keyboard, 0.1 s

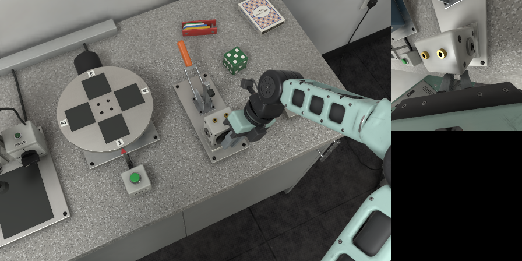R 82 885 358, -42 89 -20, 80 47 38, 15. Camera 949, 0 91 40, 100 0 0

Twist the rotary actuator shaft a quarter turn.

> w1 k2 j3 x15
